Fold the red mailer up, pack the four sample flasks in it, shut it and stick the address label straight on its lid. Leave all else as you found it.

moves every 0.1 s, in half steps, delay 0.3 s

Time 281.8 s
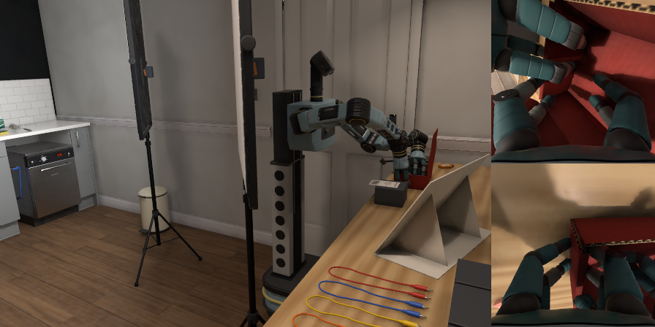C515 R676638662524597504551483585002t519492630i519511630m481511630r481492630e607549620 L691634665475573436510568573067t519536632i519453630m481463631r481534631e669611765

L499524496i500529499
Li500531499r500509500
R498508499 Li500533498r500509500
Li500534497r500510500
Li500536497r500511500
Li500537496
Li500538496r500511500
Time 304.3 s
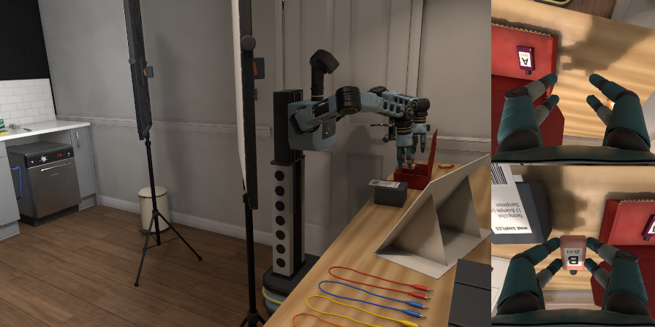C515 R669611645511599494554499584032t519476630i519525630m481525631r481476631e595536615 L717611719505600499533500594044t519530631i519470631m481470631r481530631e682549789

R525502564e543502540 L578518559500466494500
R524502566e544502544 L575520552500468492500
R527502565e544504546 L573520544500472492500
R531502566e543510550 L571522531500474492500
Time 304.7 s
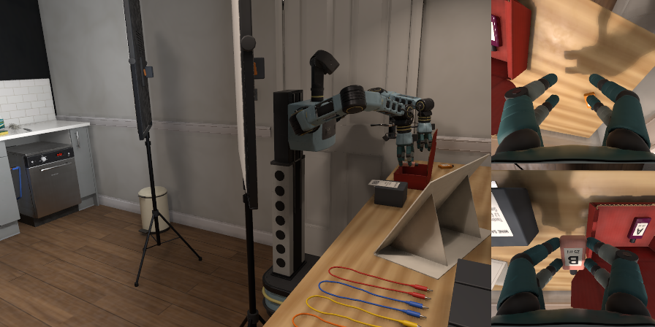C515 R673611654511599494554499584032t519476630i519525630m481525631r481476631e600537619 L729613730507600499517499599044t519530631i519470631m481470631r481530631e681551793

R537502565e546514555 L570524518500478494500
R539506566e547520560 L568528509500480494500
R539516564e545524559 L566528500500484494500
R536526559e543530559 L564528494499486496500
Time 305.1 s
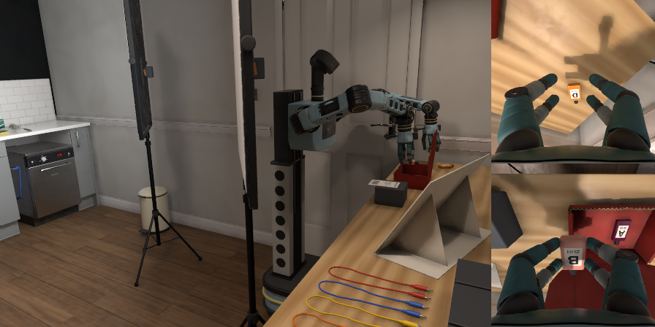C515 R678611665511599493554500584032t519476630i519525630m481525631r481476631e607537627 L741617737510599500500500600044t519530631i519470631m481470631r481530631e681552791

R526540542e534534544 L559526488499486496500
R517552523e526536527 L551522488501488496500
R511564507e521540516 L532514490
R509570498e517542513
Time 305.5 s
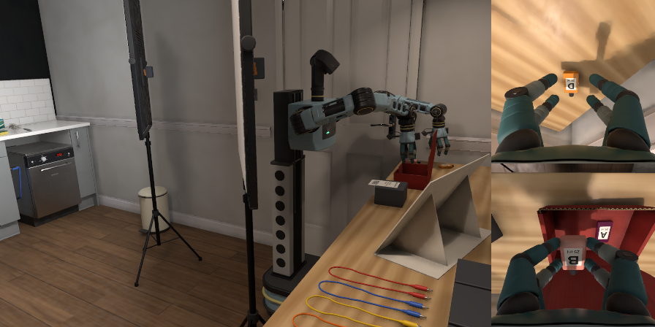C515 R685614675511599494554500584032t519476630i519525630m481525631r481476631e615540637 L753622738512599501491500600044t519530631i519470631m481470631r481530631e685554783

R507568498e515542512 L501502494
R505564497e514540510
R503558497e512536509
R501552494
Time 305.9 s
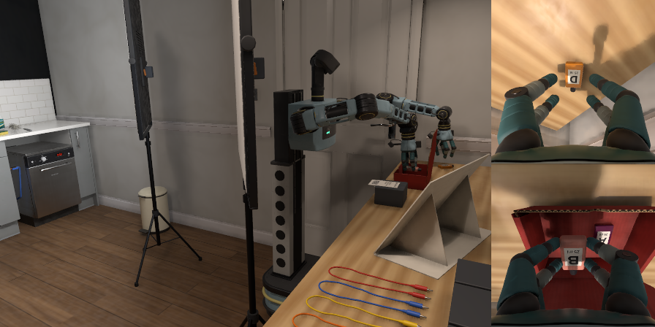C515 R688625677511599494554499584032t519476630i519525630m481525631r481476631e619546641 L759624736513599502486500599044t519530631i519470631m481470631r481530631e687557775

R501546494
R501538496
R499526498
hold
